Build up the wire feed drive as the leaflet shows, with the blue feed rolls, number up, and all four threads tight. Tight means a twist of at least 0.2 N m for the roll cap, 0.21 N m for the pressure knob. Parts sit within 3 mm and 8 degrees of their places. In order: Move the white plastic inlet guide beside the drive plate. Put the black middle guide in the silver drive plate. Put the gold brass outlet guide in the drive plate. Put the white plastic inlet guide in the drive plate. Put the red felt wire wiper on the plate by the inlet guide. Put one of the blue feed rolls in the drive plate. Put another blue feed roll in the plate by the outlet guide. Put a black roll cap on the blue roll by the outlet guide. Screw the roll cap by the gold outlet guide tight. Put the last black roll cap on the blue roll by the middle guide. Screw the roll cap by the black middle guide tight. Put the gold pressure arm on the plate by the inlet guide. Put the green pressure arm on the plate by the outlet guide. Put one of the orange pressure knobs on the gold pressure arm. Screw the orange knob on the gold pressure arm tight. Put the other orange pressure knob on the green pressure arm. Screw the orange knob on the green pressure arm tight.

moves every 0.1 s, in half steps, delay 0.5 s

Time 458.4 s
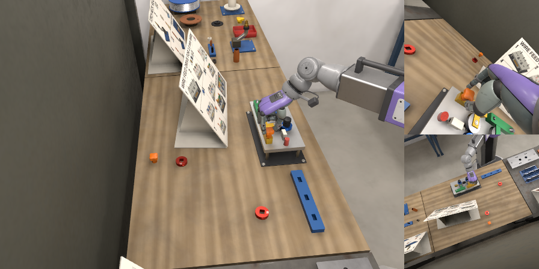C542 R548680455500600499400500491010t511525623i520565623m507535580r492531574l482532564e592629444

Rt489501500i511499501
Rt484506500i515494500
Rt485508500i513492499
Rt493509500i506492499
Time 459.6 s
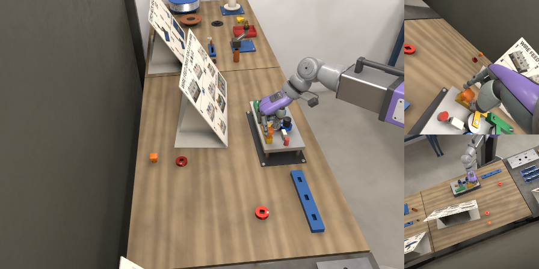C542 R548681455500600499400500492000t500531622i531558622m507535580r492531574l482532564e592629444

Rt514510497i493492497
Rt514511497i494491498
Rt514512497i496490498
Rt510512497
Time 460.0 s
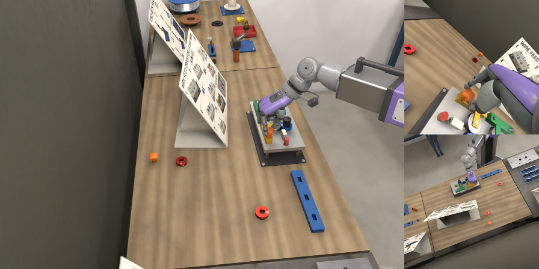C542 R547680455500600499400500491004t502529623i527560622m507535580r492531574l482532564e592629444

Rt509507498i498494499
Rt508499499i498502500
Rt508496500i498506500
hold
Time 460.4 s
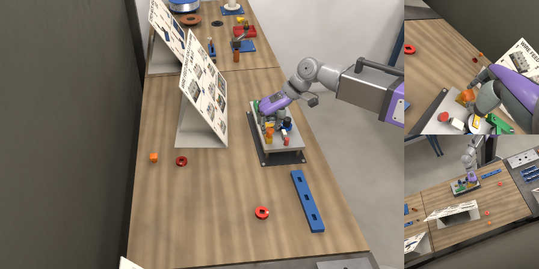C542 R547681455500600499400500491009t507526622i519565623m507535580r492531574l482532564e592629444

hold
hold
Ri500501500
hold
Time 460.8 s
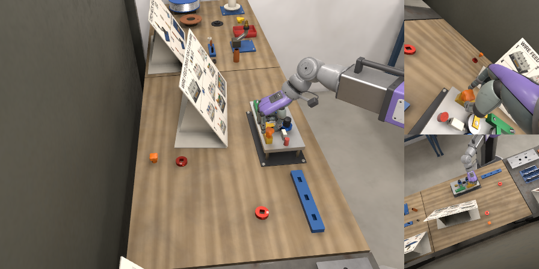C542 R547680455500600499400500491013t512523622i516566623m507535580r492531574l482532564e592629444

Rt500501500i500501500m499501504r500500502l500500504
Rt499501500i500502500m499501506r499501504l500501506
Rt499504500i499500500m499501506
R501500498t500501500i500501500
R501502498
R503504499
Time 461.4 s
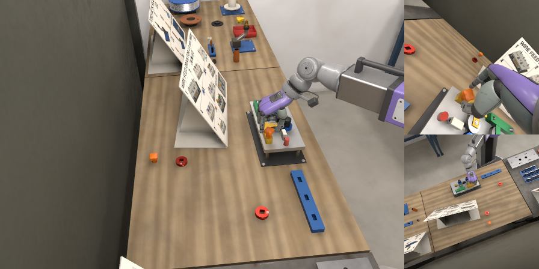C542 R548680455500600499400500492017t516521622i515571623m507535581r492531574l482531565e592629444

R502504501
hold
hold
hold
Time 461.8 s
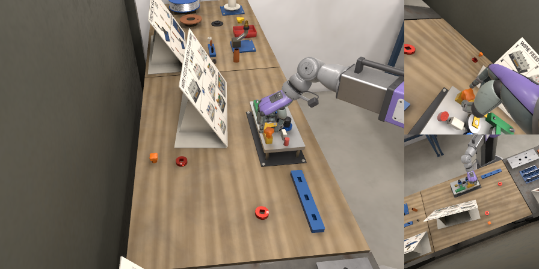C542 R548681455500600499400500492016t515523622i515572623m506536587r491532578l482532570e592629444

Rt500503499i500493499
Rt499506500i500491499
hold
Rt500507498i501493499m500500499
Rt502521492i503479495m501499496r500499496l501499498
Rt504533485i506466488m501498496l502499496
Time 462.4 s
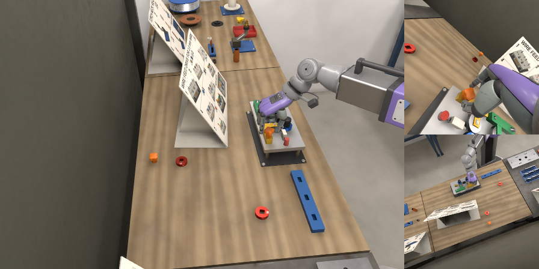C542 R548681455500600499400500492016t515523622i515572623m506536587r491532578l482532570e593629444

Rt504535484i507464486m500498496r500499496
Rt504536483i507463485m500498496r500499496l502500496
Rm500498496r500499496l501499496
Rm500499496r500499496l501499496
Rm500499496r500499496l501500496
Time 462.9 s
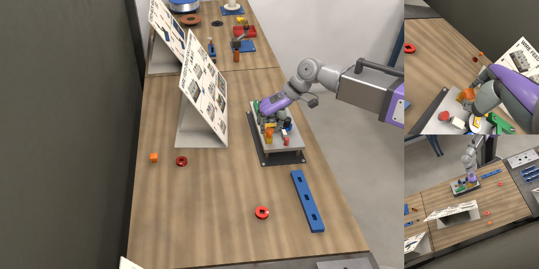C542 R548681455500600499400500492010t515526622i515567623m506536584r491531577l482532568e593629444

Rm500499496r500499496l501500497
Rm500499496r500499496l500500497
Rm500499496r500500496
R502498501500504500500m500500496r500500496l500501498
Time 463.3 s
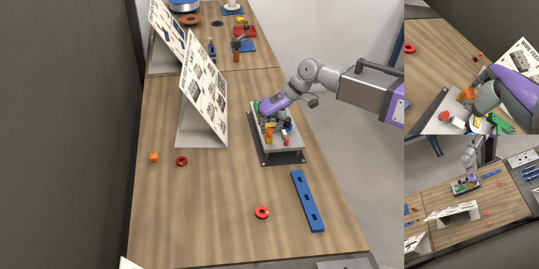C542 R548681455500600499400500491008t515527622i515566623m507533580r491530572l483531563e593629444

R500498500500508500500
R500498500500510500500m500500497r500500496
R500498500500510500500
R500498500501510498500
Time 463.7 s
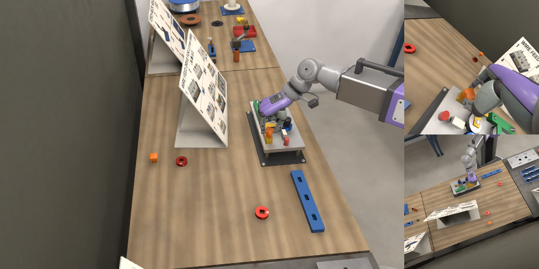C542 R548681455500600499400500491007t516527622i515566623m507532575r491529568l483530558e593629444

R500498500501510498500
R500498500502510501500
R500498500502510501500
R500498500500510500500t505532486i506466488
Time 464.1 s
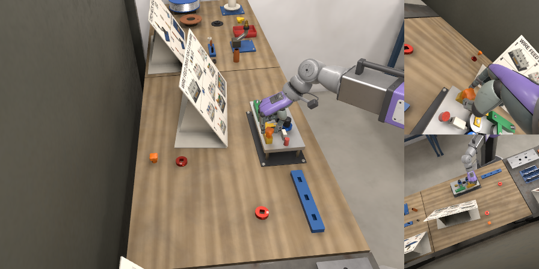C542 R548681455500600499400500496007t515527622i515566623m507532571r492529565l483531556e593629443

R500498500500510500500t507535483i507463485
R502498501500510500500
R502498501500512500500i507463485
R502498501500512500500
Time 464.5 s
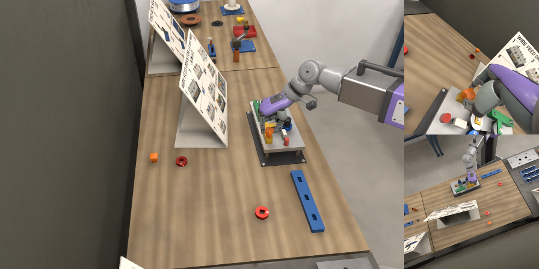C542 R548681455500600500400500503007t514527622i516566623m507532570r492529564l483531556e593629440

R502498501500512500500
R500498500500510500500
R500498500501510498500
R500498500501510498500t511536483i506464485
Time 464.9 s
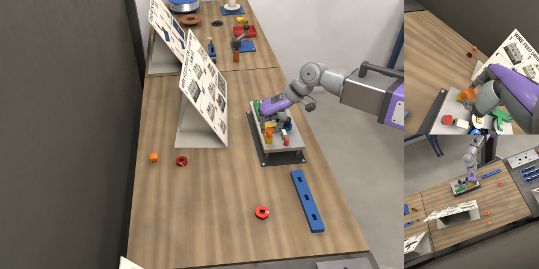C542 R548681455500600500400500510007t513527622i515566623m507532570r492529564l483531556e594629439

R502498501500512500500
R502498501500512500500
R502498501500512500500
R502498501500510500500t513536482
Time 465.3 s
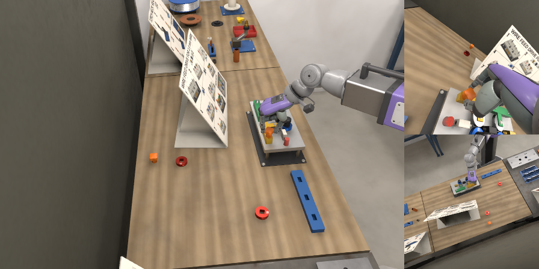C542 R548681455500600499401500517007t511527622i516566623m507532570r492529564l483531556e594629437

hold
R502498501503504499500
R500498500503504499500
R500498500500506500500t514537482i506465486
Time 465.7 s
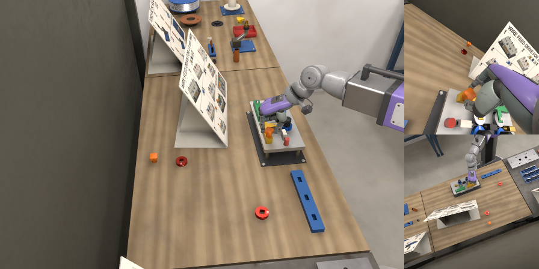C542 R548681455500600499403500524007t511527622i517565623m507532570r492529564l483531556e594629435

hold
R502498501500504500500
R502498501501506498500
hold
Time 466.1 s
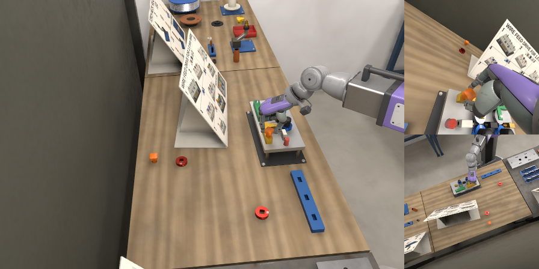C542 R547681455500600500404500527007t511526622i517565623m507532570r492529564l483531556e594629434

R502498501500506500500
Rt515538481i507466487
R502498501500506500500
hold
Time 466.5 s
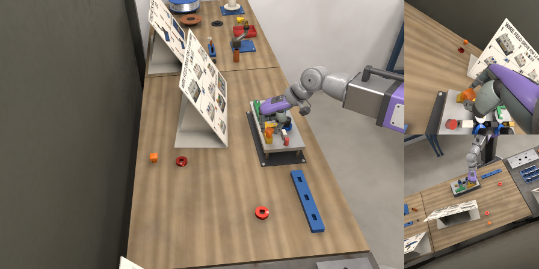C542 R547681455500600500404500529007t512526622i515565623m507532570r492529564l483531556e593629434

R501498498500498500500
hold
hold
hold
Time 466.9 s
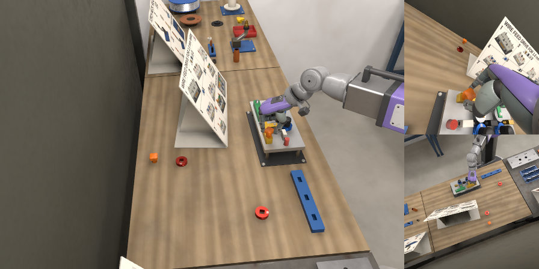C542 R547681455500600500405500531007t513526622i515565623m507532570r492529564l483531556e593629434

hold
hold
hold
hold
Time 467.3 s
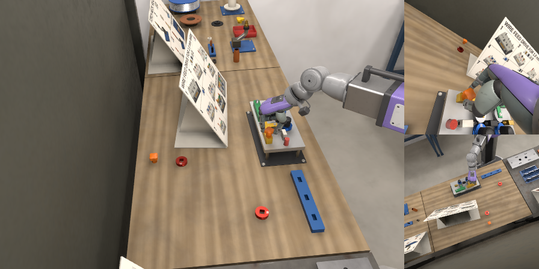C542 R547681455500600499405500530008t513526622i515565623m507532570r492529564l483531556e594629434

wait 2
Rt511528489i504475493r500500499
Rt504508498i501493499
Rt500499500i500501500r499500500l500500499
Rr499500500l500500499
Rt501500500i500501500r500500499l500500501
Rt501500500r501500500l500500501
Rt501497500i500503500m500500501
Rt501495500i499507500m500502505r500500503l500501504
Rt501493500i499510500m500501506r499501506l500500506
R500500500t501496500i500506500m500502511l500500507
Rm500502507l500500510
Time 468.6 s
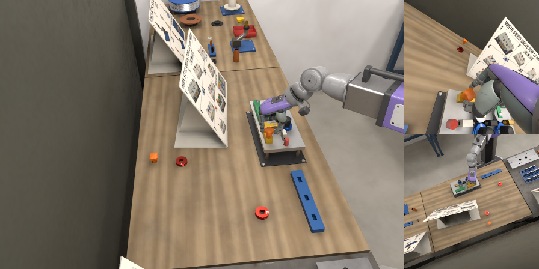C542 R548681455500600499405500531011t513524622i516568623m507532570r492529564l482531556e593629434

Rt501500500m499503505r500501503
Rm499501503r500501503l500501505
Rm500501503r500501503l501501503
Rr500501503
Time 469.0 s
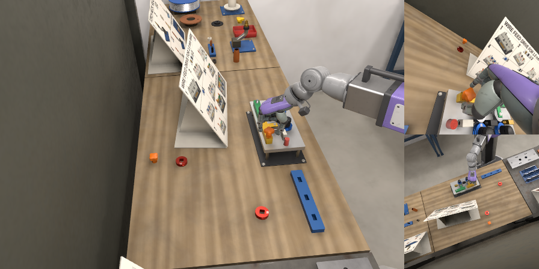C542 R548681455500600499405500531022t514518622i515577623m507533577r491529570l482531561e593629434

Rm500501503l500501502
Rr500500502l500501502
Rr500500501
R501490498m500500501
R501480498
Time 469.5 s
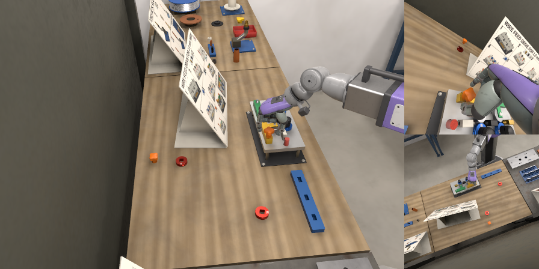C542 R547682455500600499405500531024t515517622i515577623m507536584r491531577l482532569e593629434

R499466497
R496456495500502500500
R480458483
R460474469500504500500
R442492456500506500500
